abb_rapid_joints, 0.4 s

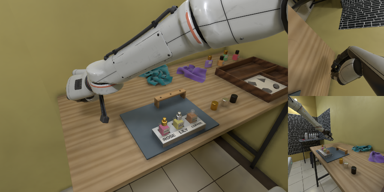R joints -32 22 102 -91 15 31, 727 308 109, 63 -37 -68, 49 87 -1, 9, tips 21 48 176, 34 81 178, 8 76 177, -14 61 79, -31 60 72. Torso joints 417. Camera 112 348 513, 75 -33 -58, -42 -91 -3
MoveAbsJ [-31.6,21.5,102.2,-90.8,15.0,30.6], vmax, fine, tool0;
g_MoveTo 8.8;
Set_thumb [21.2,48.5,176.3];
Set_index [34.0,81.4,178.3];
Set_middle [8.4,75.7,177.3];
Set_ring [-14.0,61.4,79.3];
Set_little [-31.2,59.7,72.1];
Set_torso [416.5];

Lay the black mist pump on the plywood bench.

MoveAbsJ [-34.5,28.9,99.6,-117.4,26.4,50.5], vmax, fine, tool0;
g_MoveTo 0.0;
Set_thumb [25.0,64.4,171.4];
Set_index [31.0,67.4,173.3];
Set_middle [8.3,72.7,176.3];
Set_ring [-14.2,61.7,78.8];
Set_little [-30.3,59.1,72.5];
